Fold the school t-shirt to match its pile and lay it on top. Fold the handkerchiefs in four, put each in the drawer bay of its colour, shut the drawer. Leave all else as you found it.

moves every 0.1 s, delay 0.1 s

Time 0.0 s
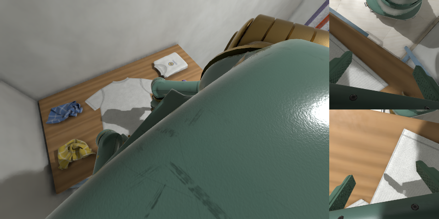C563 R495680344500600500441500419110e558598322 L450676280500600500441500419110e453608209 E446563

hold
E510498
E534494
E568488
E600482
E620479
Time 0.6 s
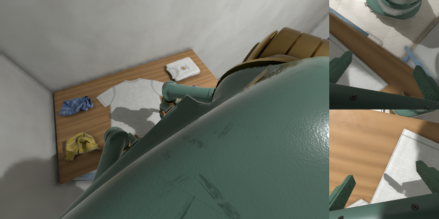C561 R513680343500600500429500430110e572599311 L458677287500600500428500430110e450609217 E456561

E623478
E608481
E577486
hold
hold
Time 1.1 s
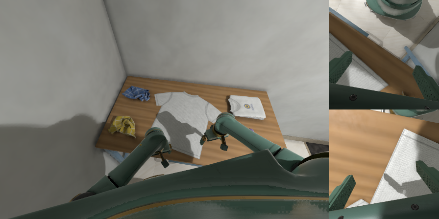C555 R569682319500600500402500478110e601601260 L493678300500600500402500479110e448610245 E488555

hold
hold
hold
hold
hold
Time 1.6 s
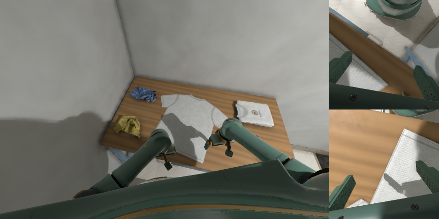C555 R572682316500600500402500482110e602601256 L496678300500600500402500483110e449610247 E490555

Le497499503
Le492498508
Le488497512
hold
hold
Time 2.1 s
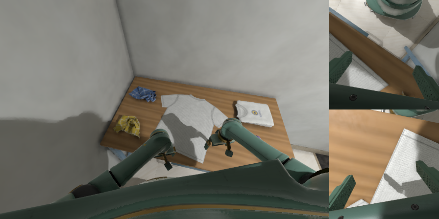C555 R572682316500600500402500482110e602601256 L496678300500600500402500483110e446610250 E490555

hold
B500500499
B502500492
B506500480
B511500465
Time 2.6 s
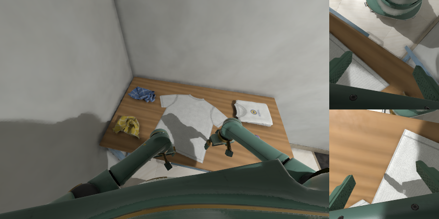C555 R572682316500600500402500482110e602601257 L496678300500600500402500483110e445609250 E490555

B515499451
B519499441
B521499432
B522499427
B523498425
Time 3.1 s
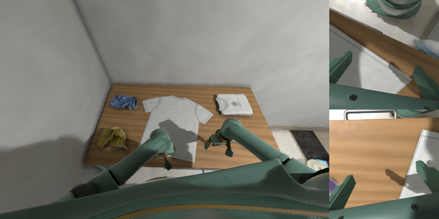C555 R572682316500600500402500482110e602601257 L496678300500600500402500483110e445609247 E490555

B523498427
B521499432
B519499439
B516499450
B511500464
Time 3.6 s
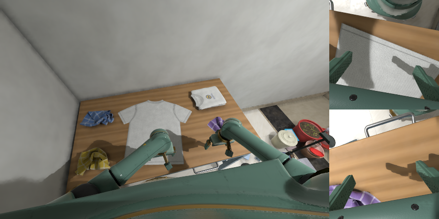C555 R572682316500600500402500482110e602601257 L496678300500600500402500483110e445609248 E490555

R500499499 B506500479
hold
hold
hold
hold
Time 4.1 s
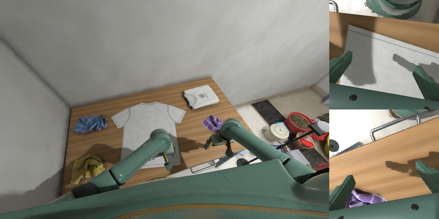C555 R572682316500600500402500482110e602601256 L496678300500600500402500483110e445609250 E490555

hold
R499500501 L499500500 B500500499
R497499501500499500500 L498500499500499500500 B500500497
R496499503 L497499500 B500500494
R494500505500498500500 L495499500500498500500 B499500491
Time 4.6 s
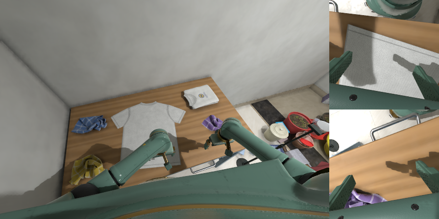C555 R572682316500600500402500481110e602601256 L495679300500600500402500482110e445610250 E490555

R492500506500498500500 L494500500500498500500 B499499489
R491499506500497500500 L493500499500497500500 B500499487
R490499508500497500500 L492500499500497500500 B500500485
R488500509500497500500 L490500500500496500500 B499500482
R486500509500496500500 L488500499500496500500 B499499481
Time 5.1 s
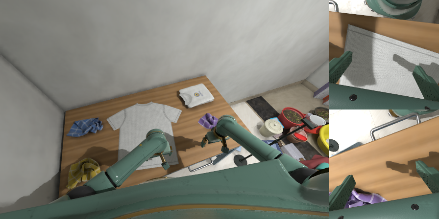C555 R567682320500600499403500477110e599602260 L491678300500600500403500477110e442610248 E490555

R486499509500496500500 L489499498500496500500 B499499480
R485499510500495500500 L489500499500496500500 B499499478
R484500510500495500500 L488500499500495500500 B499499477
R483500511501496500500 L487500498500495500500 B499499476
R482500510500495500500 L486500498500495500500 B499500476
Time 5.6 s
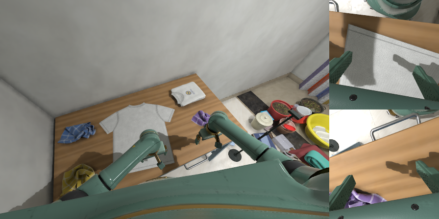C555 R559682325500600499405500469110e592604266 L485678299501600500405501469110e439611245 E490555

R483499510500495500500 L487500497500495500500 B499500476
R483499510500496500500 L488500497500496500500 B499499477
R483499509500496500500 L488500498500496501500 B499499477
R484500508500495500500 L489499498500496500500 B499499478
R484499507501495500500 L489500497500496500500 B499499479
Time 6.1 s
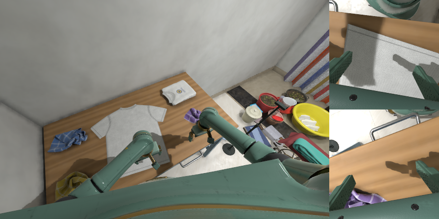C555 R550682331500600499408500461110e585605272 L479678298500600500408500461110e434612242 E490555

R485499506501496500500 L489500497500496500500 B499499480
R486499506500497500500 L491500497500496500500 B499500482
R488500505500497500500 L492500498500497500500 B499500484
R490500505500497500500 L493500498500497500500 B499499486
R491500504 L494499498 B499499489
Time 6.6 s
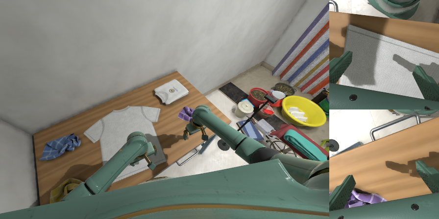C555 R543682334500600500411500454110e579606275 L474678297501600500410501455110e431612239 E490555

R493500502500499500500 L496500498500498500500 B500500491
R496499501500499500500 L497500499 B500500494
R497499501 Le497499502 B500500496
hold
hold
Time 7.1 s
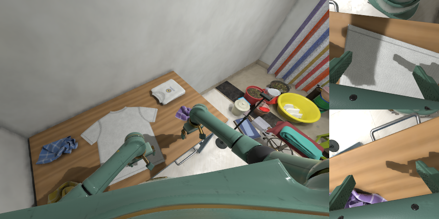C555 R540682335500600499412500453110e577606277 L472678296501600500412501453110e430612239 E490555

L500500499
hold
hold
hold
R498501498500500500460 L498499507502503500460
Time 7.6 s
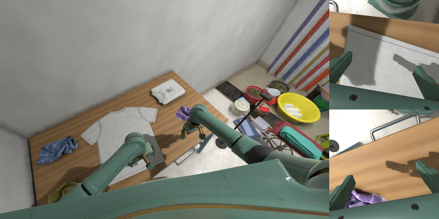C555 R540682335500600499412500453110e577605277 L472679296501600500412501453110e429612239 E490555

R496502495500501500460 L496499515505505501460
R492502492500501500460 L494498523507508502460
R490502491500501500461 L493498529509510501466
R490502490500502500500 L492498533511512501500
R489503489 L492498535511512502500
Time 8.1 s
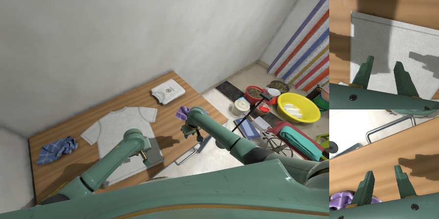C555 R537683332500600499411500454035e576606275 L469678307500599511406504465036e427610243 E490555

R488503488500501500500 L491498536512512502500
R488503489500502500500 L491498535512512502500
R488503490 L491498535512513502500
R488503490500502500500 L492497535511513501500
R488503490 L493497534511513501500e491490517
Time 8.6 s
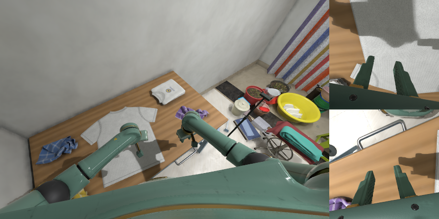C555 R530685326500600499410500457035e573608272 L465677326501595532401504489036e423607252 E490555

R488503489500501500500 L493497534512512502500e492490517
R489502490500502500500 L493498533512512502500
R490502490 L494498530510511501500
R491502492 L495498525508509501500
R494502494500501500500 L496497519506507501500
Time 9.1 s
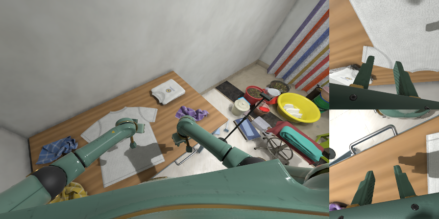C555 R524686321500600499409500460035e570610269 L461676344506587549401501511036e420602260 E490555

R497500497 L498498510504504500500
hold
hold
hold
hold
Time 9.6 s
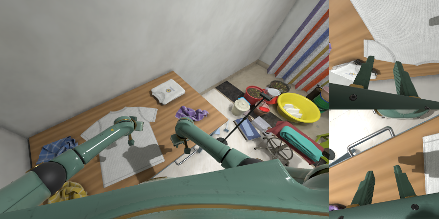C555 R523687320500600499408500460035e569610268 L460676348509585552401500516036e420601263 E490555

hold
Re503504499 Le498503500
Re504507499 Le496506500
Re504511498 Le495509499
Re503512498 Le494511499
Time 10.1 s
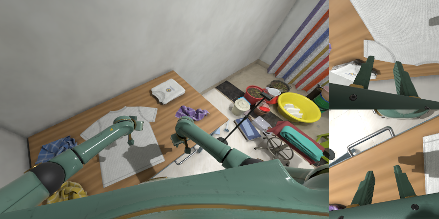C555 R523685320500600500408500460035e570610268 L460674347509585552401500516036e419600262 E490555

R500499500e504515497 Le493513499
Re504517498 L500498500e493514500
R500499500500500500500e503518498 Le493516500
Re503520498 Le493517500
Re502521498 Le493518501
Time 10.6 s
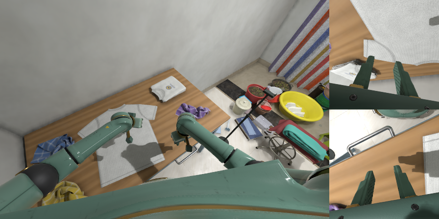C555 R523676319500600500408500460035e571609266 L460665347509585552401500516036e415599261 E490555

Re501522498 Le493518501
Re501522499 Le494518502
Re500522500 Le494519502
Re499522500 Le494519502
Re498522500 L500500500e495518503
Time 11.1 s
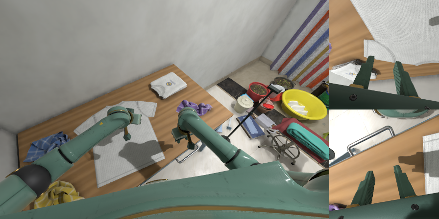C555 R524665318500600500408500460035e572609265 L460654346509585552401500516036e412597260 E490555

Re498522500 Le495518503
R500501499e497522500 Le496519504
Re496523500 Le496519504
Re495520501 Le496516504
Re496516501 Le497513504
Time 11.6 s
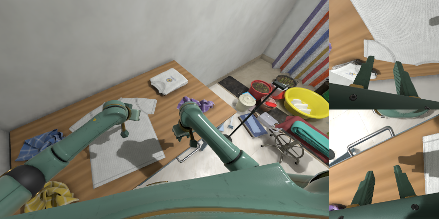C555 R524654316500600500408500460035e572610263 L461643344509585552401500516036e409596260 E490555

Re496513501 L500500500e499510503
R500501500e497510501 Le499509503
Re497508501 L500501500
hold
hold
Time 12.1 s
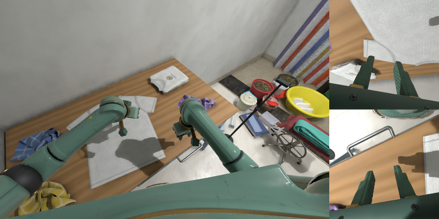C555 R524648315500600500408500460035e570611262 L461638343509585552401500516036e408596260 E490555

hold
hold
Re504500503
Re518494515
Re531486527
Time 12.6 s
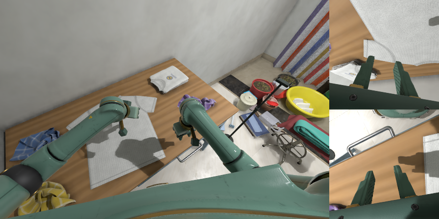C555 R524648315500600500408500460035e570611263 L461638343509585552401500516036e408596261 E490555

R500500500e535480533
Re532477535
Re528474535
Re524472533
Re520471532
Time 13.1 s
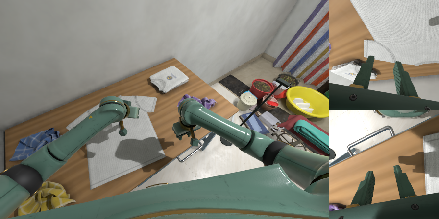C555 R524648315501600500408501460035e586601279 L461638343509585552401500516036e408596260 E490555

Re516470531
Re512469530
Re509468529
Re505468527
Re502468526
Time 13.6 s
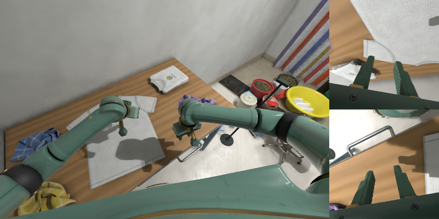C555 R524648315500600500408500460035e593586295 L461638343509585552401500516036e408596260 E490555

Re500469523
R501499499
Re500492505
R500500499
hold
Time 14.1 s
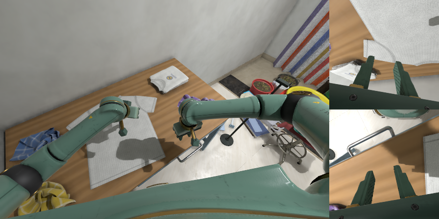C555 R524648315500600500408500460035e593574304 L461638343509585552401500516036e408596261 E490555

hold
Le498497503
L501499500e491489509
Le485481515
Le484477517
